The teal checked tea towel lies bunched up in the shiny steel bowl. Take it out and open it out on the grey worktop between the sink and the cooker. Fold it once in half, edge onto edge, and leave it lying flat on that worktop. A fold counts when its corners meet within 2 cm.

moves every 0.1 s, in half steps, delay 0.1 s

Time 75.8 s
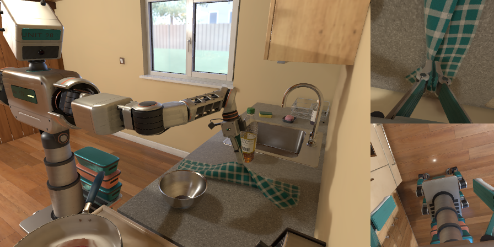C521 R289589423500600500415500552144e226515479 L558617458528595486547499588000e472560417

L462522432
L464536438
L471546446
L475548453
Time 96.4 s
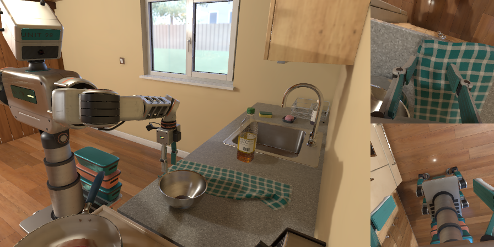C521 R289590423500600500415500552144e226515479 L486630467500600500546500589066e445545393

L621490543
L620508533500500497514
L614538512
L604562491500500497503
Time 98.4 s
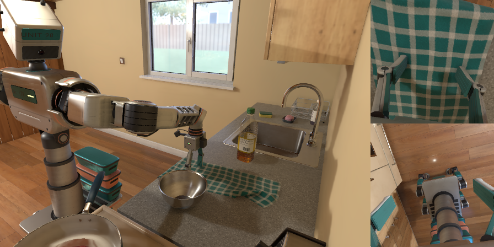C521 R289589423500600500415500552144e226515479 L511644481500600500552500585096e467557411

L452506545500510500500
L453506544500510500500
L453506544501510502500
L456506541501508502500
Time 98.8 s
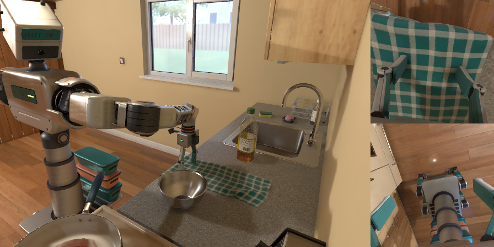C521 R289589423500600500415500552144e226515479 L503644489501600500557500582096e469558414

L467506529
hold
hold
hold
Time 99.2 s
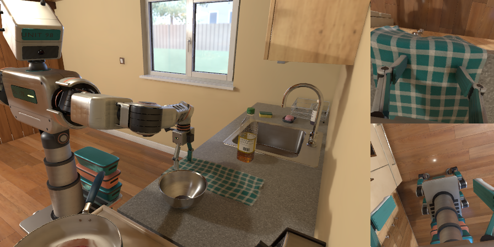C521 R289589423500600500415500552144e226515479 L498644493501600500559500581096e471559416

hold
hold
hold
hold
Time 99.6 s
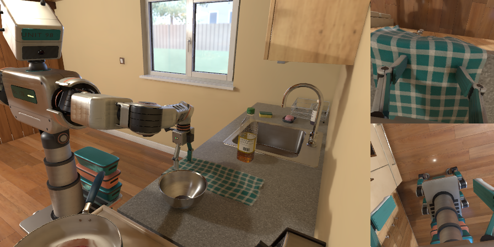C521 R289589423500600500415500552144e226515479 L498644493500600500559500581096e471559416

hold
hold
hold
hold
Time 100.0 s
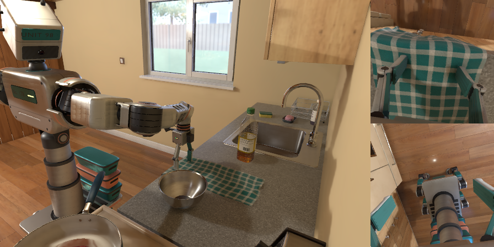C521 R289589423500600500415500552144e226515479 L498644493500600500559500581096e471559416

hold
hold
hold
hold
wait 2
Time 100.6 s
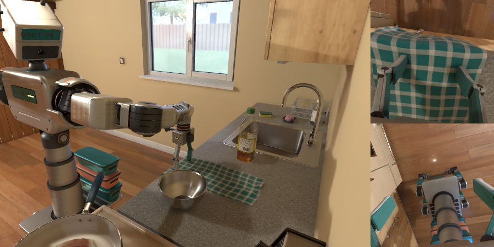C521 R289589423500600500415500552144e226515479 L498644493500600500559500581096e471559416

L510470494501506502497
L527438482503514500490
L552426465504530499489
L569442448507546499488
L585458439510556499500
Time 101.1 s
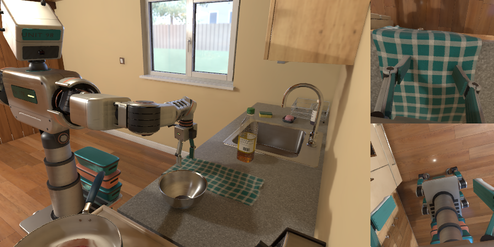C521 R289589423500600500415500552144e226515479 L502636490500600501565499576084e469558413

L592466435510560499491
L594470434509562498500
L594472434509562498491
L594476434509562498500
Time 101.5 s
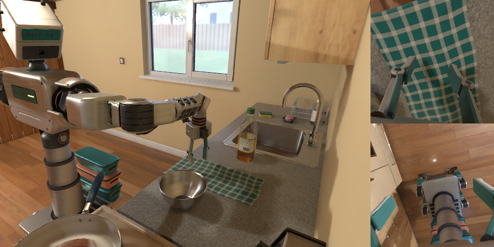C521 R289589423500600500415500552144e226515479 L517629480502600507587495548066e465555409

L596482434509562498494
L602494434507560499500
L606502433508558501495
L609512433507556502500
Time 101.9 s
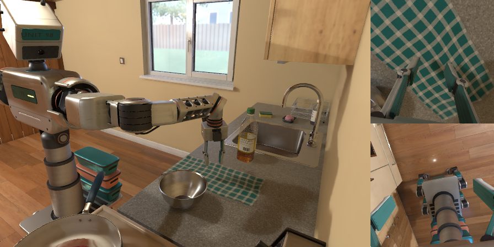C521 R289589423500600500415500552144e226515479 L534626468505599511599494512051e465555409

L611518432507556502494
L612524434505556503500
L609524436505552503495
L588520449504544502500
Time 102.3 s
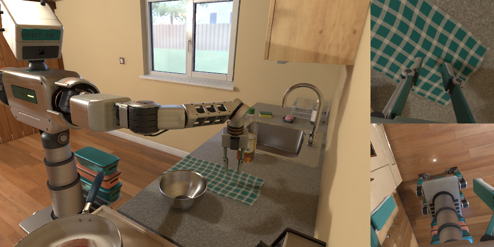C521 R289589423500600500415500552144e226515479 L554628456506599514597497478040e471559417

L568516462503534500500
L553512469502526499500
L550510472502524499500
L543510476500520500500
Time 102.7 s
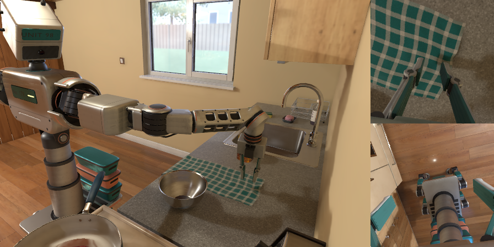C521 R289589423500600500415500552144e226515479 L567631448507599516590500456035e478566430

L526508488
hold
hold
L503500500499500498500
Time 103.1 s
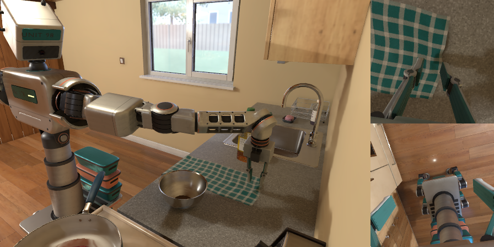C521 R289589423500600500415500552144e226515479 L572633445508598516585501448035e483568442

hold
hold
L505528506503500497500
L509552511505500496500
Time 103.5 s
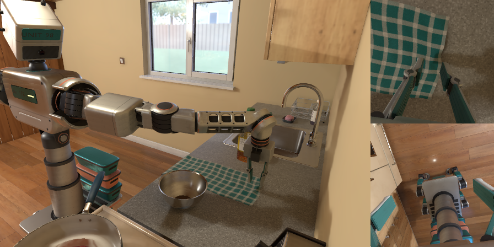C521 R289589423500600500415500552144e226515479 L573633445509598515585500448035e483568442

L509562511505500496500
L507550508
L503528500
L500512500
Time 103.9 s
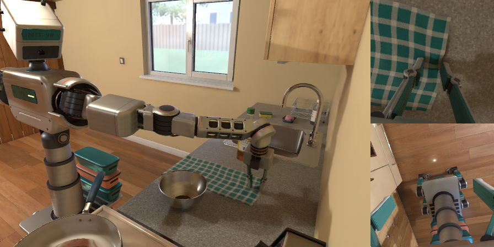C521 R289589423500600500415500552144e226515479 L574642447511598517585500448035e483571445

L501506502500500500490
hold
L501508502
hold
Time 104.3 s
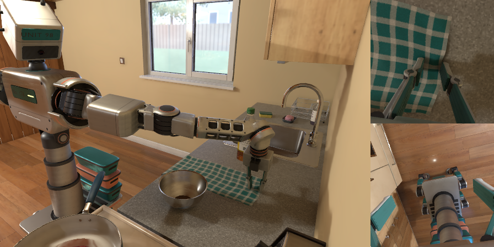C521 R289589423500600500415500552144e226515479 L574642447511598518585500448031e484572446

L502506499500500500490
L502506499500500500490
L502506499500500500492
L502506499500500500493
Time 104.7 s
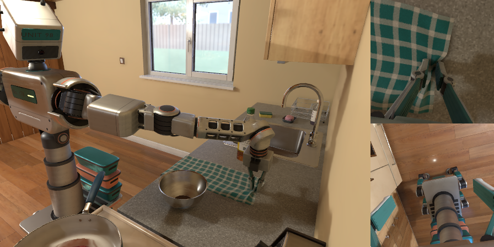C521 R289589423500600500415500552144e226515479 L574643447511598518585500448015e484572447

hold
hold
hold
hold
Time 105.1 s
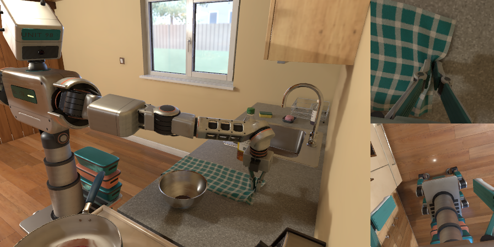C521 R289589423500600500415500552144e226515479 L574643447511598518585500448007e484572447

hold
hold
hold
hold
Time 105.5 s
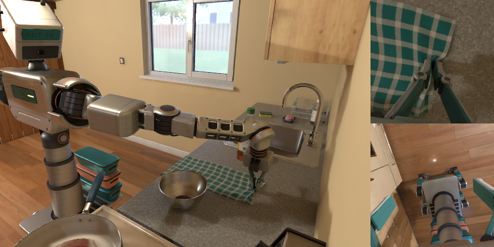C521 R289589423500600500415500552144e226515479 L574643447511598518585500448007e484572447

hold
hold
hold
hold
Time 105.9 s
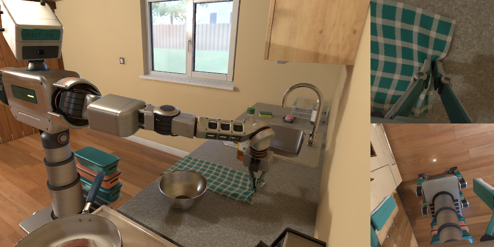C521 R289589423500600500415500552144e226515479 L574643447511598518585500448007e484572447

hold
hold
hold
hold
hold
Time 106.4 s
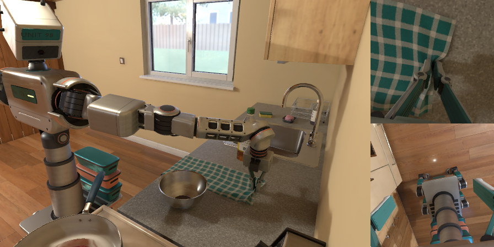C521 R289589423500600500415500552144e226515479 L574643447511598518585500448007e484572447

hold
hold
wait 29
L510502494495500494500
L509496495492500488500
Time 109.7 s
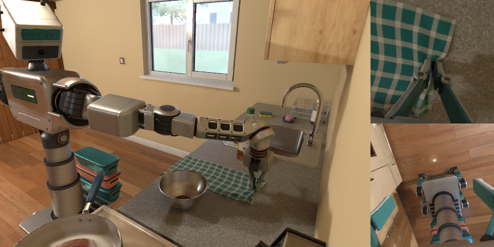C521 R289589423500600500415500552144e226515479 L574643447511598518585500448007e484572447

L508492493488500484500
L503488495490500482500
L510490494486500475495
L521494487482500468500
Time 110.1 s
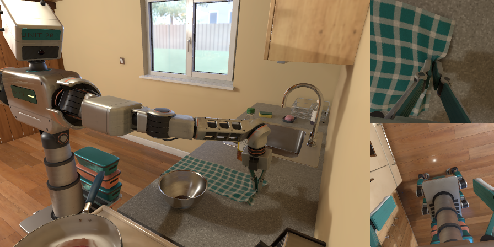C521 R289590423500600500415500552144e226515479 L575642446519597512585490448006e479569432

L529498482478498463500
L534500478478498463500
L537500478477500462500
L538500477477500462500
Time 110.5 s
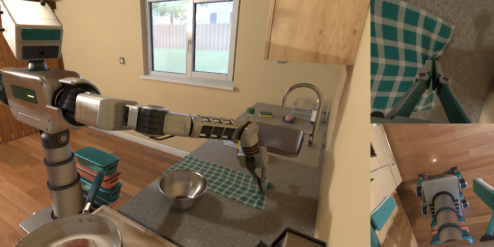C521 R289589423500600500415500552144e226515479 L580641443538592500581467451002e475564422

L540500476476500460500
L546500473477498459500
L550502472477498459500
L554504468477500459500
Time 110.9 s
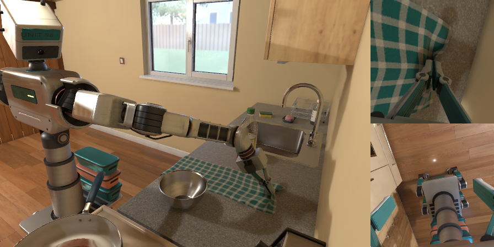C521 R289589423500600500415500552144e226515479 L587641438558580488570443457002e473562420

L556504467476500460500
L554504468477500462500
L538502477483500472500
L522500489
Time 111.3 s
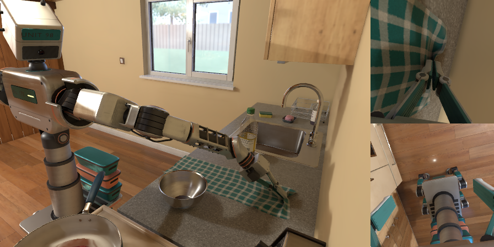C521 R289589423500600500415500552144e226515479 L596642433575562478554423467002e475565422

hold
L502500499499500498500
hold
hold
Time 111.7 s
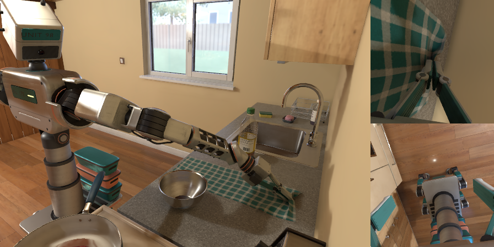C521 R289589423500600500415500552144e226515479 L599642431579556476549418470002e475567424

L500500500
L493488504499500498500
L479466513496500495500
L463448522496500493500
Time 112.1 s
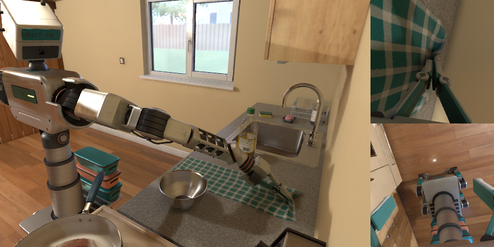C521 R289589423500600500415500552144e226515479 L598641432579556476549418470002e475567423

L452440527496500493500
L438446533498500494500e475444466
L428456542
L416466550
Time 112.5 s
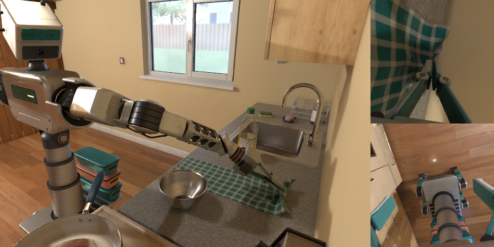C521 R289589423500600500415500552144e226515479 L589631437582552475545415472002e472559417

L410472555
L407476555
L406478553
L404480555
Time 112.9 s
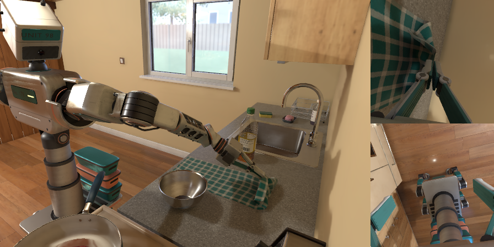C521 R289589423500600500415500552144e226515479 L574626446582552475545415472002e467551413

L406482556
L406486556
L406492556500502503500
L406498556500502506500
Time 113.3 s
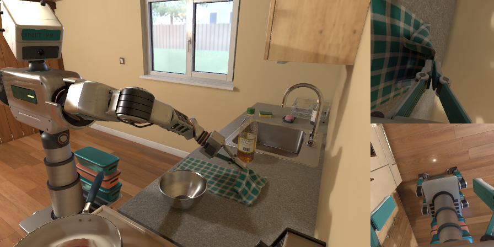C521 R289589423500600500415500552144e226515479 L557623456582552475545415472002e465548410

L406500556501502507500
L404502558502502506500
L404504558502502506500
L404506558502502506500
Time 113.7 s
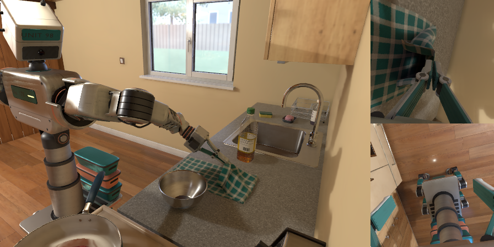C521 R289589423500600500415500552144e226515479 L540623466580555475548417471002e465548410

L404508558501502507500
L407510555501502507500
L413512553501502507500
L416516550501502507500
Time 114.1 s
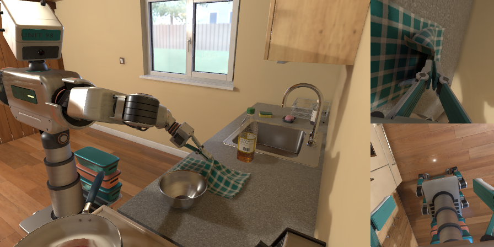C521 R289589423500600500415500552144e226515479 L524624475578558476550419469002e468552413

L419520547501502507500
L420520549504504507500
L422522547504504507500
L437518540502502506500
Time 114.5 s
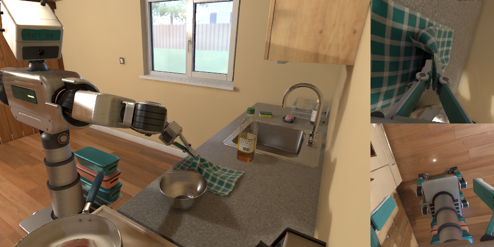C521 R289589423500600500415500552144e226515479 L509627484575562476553422467002e473560419

L462512523
L485504510
hold
hold
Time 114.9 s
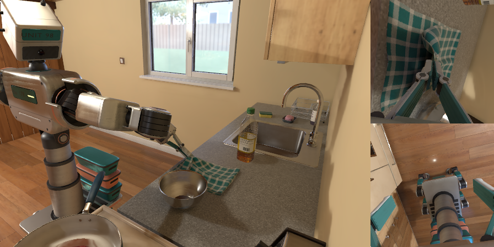C521 R289589423500600500415500552144e226515479 L503629488574563476555423466002e476566425

hold
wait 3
L494510502501500504500
L487518506502500506500
L482526510505500509500
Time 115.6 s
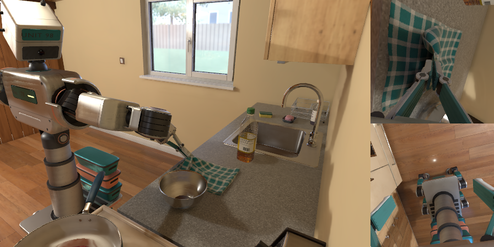C521 R289589423500600500415500552144e226515479 L502630488573564476556424466002e476567425

L482528510505500509500
L484528509504500507500
L485526508504500505500
L487526506
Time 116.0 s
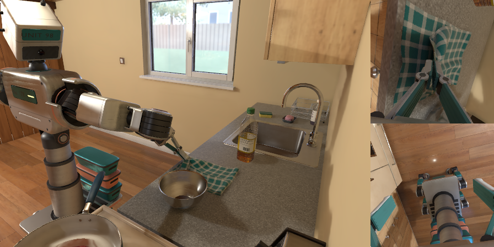C521 R289589423500600500415500552144e226515479 L499634490570568478559427464002e477568426

L488526505
L491528505
L493526504
L494518502
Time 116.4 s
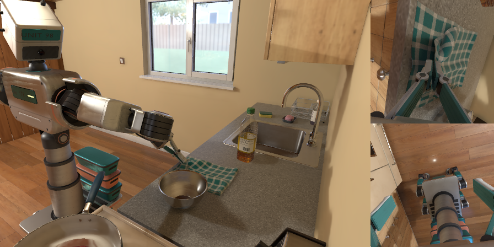C521 R289589423500600500415500552144e226515479 L497639491570568478559428463002e477571428

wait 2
L500500500
hold
L500500500500500500512
L500498500
L498496501
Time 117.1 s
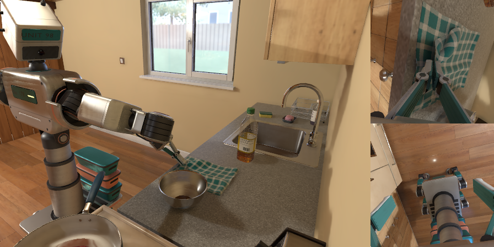C521 R289589423500600500415500552144e226515479 L497641491570568478559428464002e478572429

L488496508
L476498515
L466502522
L464500523498500501504
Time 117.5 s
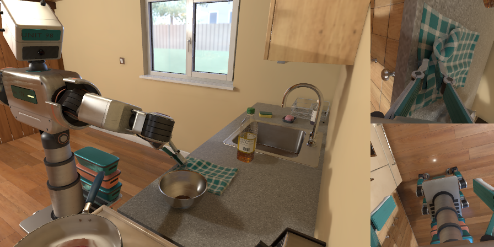C521 R289589423500600500415500552144e226515479 L495640492570568478559428463014e478573430

L469490522496494511500
L477476520493486522506
L490462516489480536500
L501450513486474544506
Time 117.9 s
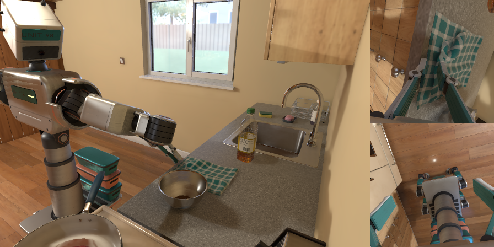C521 R289589423500600500415500552144e226515479 L490639496566572479564431467024e479576433

L511448509487468549500
L519452507490464549503
L530462503494458548500
L541470501499452544503
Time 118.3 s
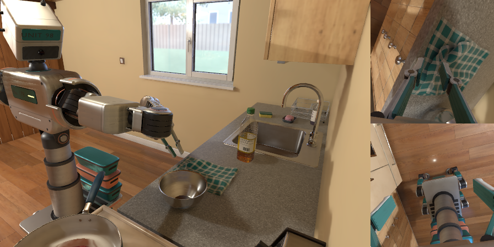C521 R289589423500600500415500552144e226515479 L491631497548586483585450485033e477566427

L548476500502450541500
L554478498503448537504
L555478496503448537500
L554480495503448537503
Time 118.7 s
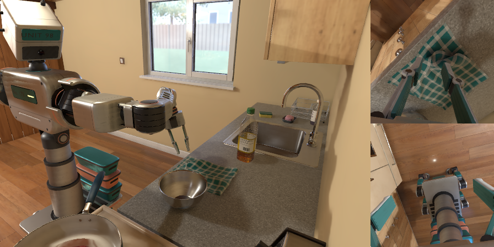C521 R289589423500600500415500552144e226515479 L498626498527596493596474512040e472559419

L554482495505448539500
L551484495503450537500
L534488497503466524500
L516494500501482513500
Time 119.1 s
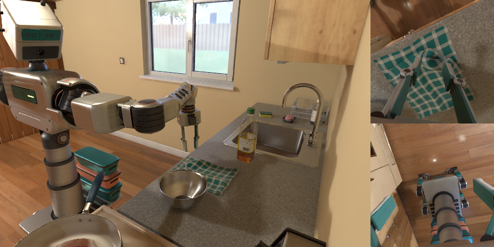C521 R289589423500600500415500552144e226515479 L508622497505600500591495541043e472559419

hold
L500498500
hold
L500502500499504498497
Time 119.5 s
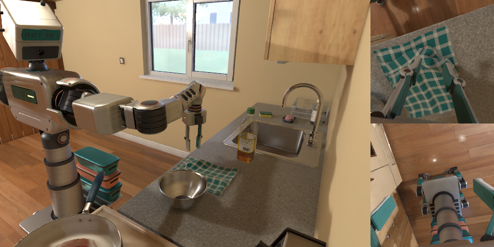C521 R289589423500600500415500552144e226515479 L510622496499600500588500548043e474560420

L500506500499530498500
L498514501499560498495
L497518503500580500500
L497520503500588500500
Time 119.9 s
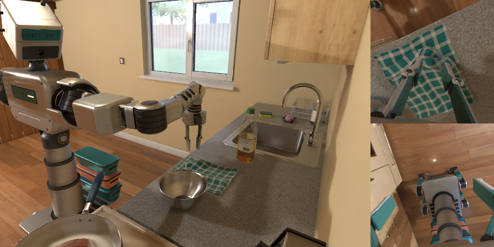C521 R289589423500600500415500552144e226515479 L510622496500600500594500534038e474560421

L497518503500590500500
L497518503499590498495
L497520503499590498500
L497520503499590498500
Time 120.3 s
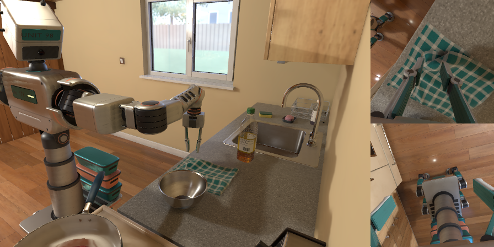C521 R289589423500600500415500552144e226515479 L509626497500600500598500480033e474560421

L497520503502590499500
L497518503502590499496
L498518501500590500500
L497518503500590500497
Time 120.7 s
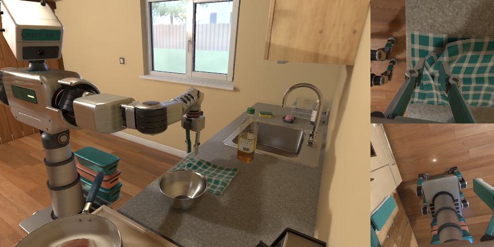C521 R289589423500600500415500552144e226515479 L509629497500600499574499432029e474561421

L497520503500590500500
L497520503499586498500
L498524501499566498500
L498528501500540500500
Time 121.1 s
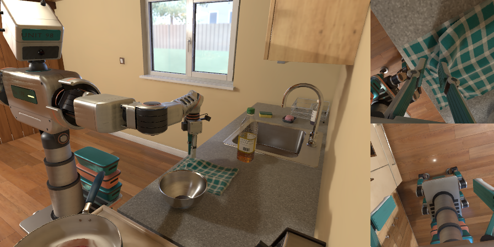C521 R289589423500600500415500552144e226515479 L508633498500600499528499404026e474561422

L500532500500520500500
L500534500
L500536500
L500534500
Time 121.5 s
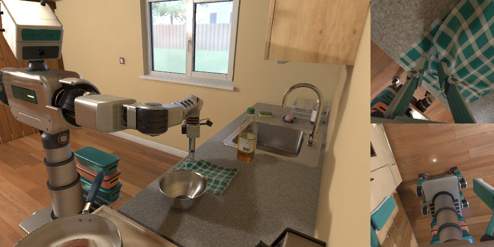C521 R289589423500600500415500552144e226515479 L508638498500600499509499400026e475562422

L500524500
hold
hold
hold
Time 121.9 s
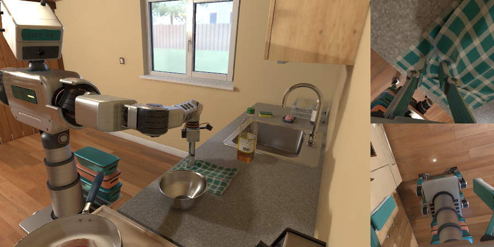C521 R289589423500600500415500552144e226515479 L508642498500600499509499400026e475563423

L500502500500500500493
hold
hold
hold
